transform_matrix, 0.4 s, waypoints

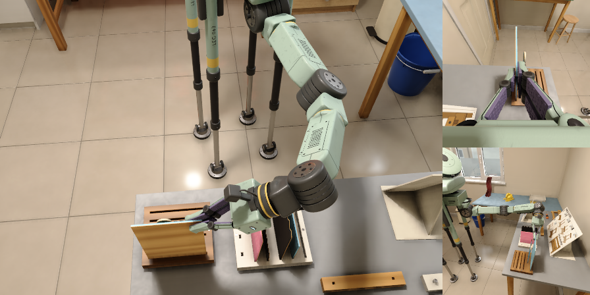R 801 -411 211, -26 -80 -54, -96 28 5, 3. Base. Camera 1125 -472 924, -55 19 -81, 35 94 -1
matrix: -0.113 -0.959 -0.261 0.801 -0.533 0.280 -0.798 -0.411 0.839 0.049 -0.542 0.211; gripper: 0.003
base: 0.000 0.000 0.000

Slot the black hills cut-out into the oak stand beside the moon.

matrix: -0.113 -0.959 -0.262 0.801 -0.533 0.281 -0.799 -0.411 0.839 0.049 -0.542 0.210; gripper: 0.016
